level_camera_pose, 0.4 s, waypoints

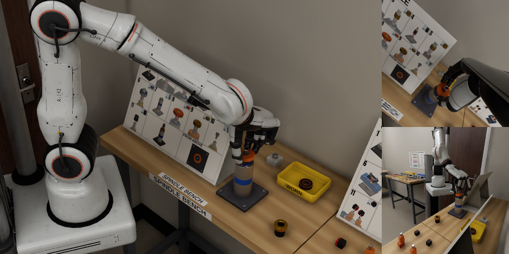R 156 919 1128, 1 100 3, 58 -3 81, 41, tips 21 34 177, 33 96 178, 9 98 178, -14 61 80, -31 59 72. Base. Camera 1078, 0 60 80, 100 -1 0
R539730532501600503558497581041t500500500i500500500m500500500r500500500l500500500 B500500500

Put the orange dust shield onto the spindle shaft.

R539735532502600503558497581040t500499500i500501500m500501500l501500500
